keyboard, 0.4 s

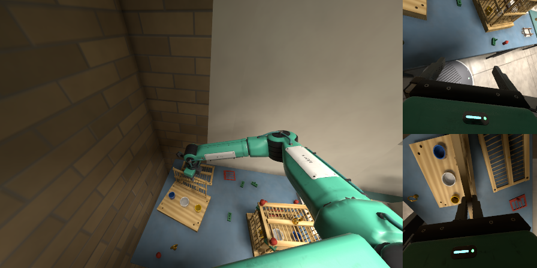R -46 686 424, -1 100 1, 41 0 91, 11. L -26 723 -28, 60 69 41, 75 -32 -57, 110. Base. Head -10 40. Camera 891, 0 65 76, 100 0 0

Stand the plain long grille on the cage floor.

R> f6 x11
